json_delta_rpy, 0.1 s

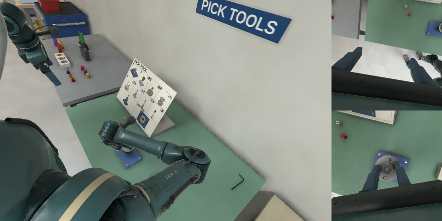R 409 -57 104, 45 -2 -89, -4 -100 -1, 35. L 404 254 379, 30 2 -95, -54 -82 -19, 110. Base. Camera 29 -320 747, 71 20 -68, 37 -92 11

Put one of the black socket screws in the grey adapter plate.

{"right": {"position": {"x": 0.0, "y": 0.0, "z": 9.0}}}
